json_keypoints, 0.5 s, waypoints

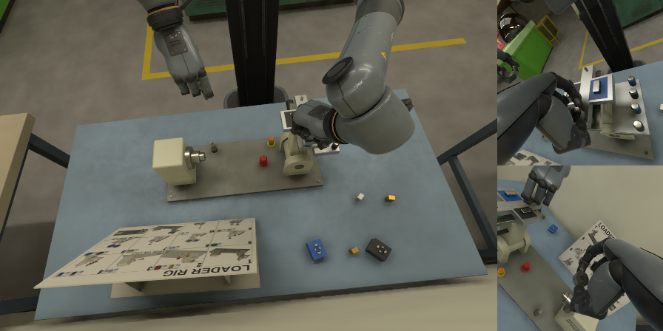R 497 -171 320, 0 0 -100, 97 26 0, 10, tips 17 28 108, 25 63 109, 6 45 64, -14 43 56. L 612 66 263, 0 0 -100, 86 52 0, 8, tips 18 -28 108, 25 -62 109, 6 -44 67, -13 -42 59. Base. Camera 881 -76 752, -40 -1 -92, 10 99 -5
{"right": {"points": [496.2, -170.5, 440.3, 482.3, -174.4, 320.3, 510.8, -166.8, 320.3], "thumb": [17.4, 27.8, 107.7], "index": [25.4, 62.6, 109.2], "middle": [5.6, 45.1, 63.9], "ring": [-13.6, 43.2, 56.0]}, "left": {"points": [612.0, 65.6, 383.2, 624.0, 72.9, 263.2, 599.6, 58.2, 263.3], "thumb": [17.6, -27.9, 107.8], "index": [25.3, -61.7, 109.3], "middle": [5.6, -44.0, 66.8], "ring": [-13.4, -41.8, 59.1]}, "base": [0.0, 0.0, 0.000]}

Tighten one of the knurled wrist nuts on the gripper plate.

{"right": {"points": [495.8, -170.8, 440.5, 486.5, -173.4, 320.5, 505.8, -168.3, 320.5], "thumb": [18.5, 32.0, 106.4], "index": [25.5, 56.7, 106.6], "ring": [-13.4, 42.8, 56.4]}, "left": {"points": [611.9, 65.3, 383.2, 627.8, 75.1, 263.2, 595.8, 55.7, 263.3], "thumb": [17.4, -22.5, 108.1], "index": [25.5, -68.9, 109.5], "middle": [5.6, -43.9, 66.5], "ring": [-13.6, -41.8, 58.7]}, "base": [0.0, 0.0, -0.001]}
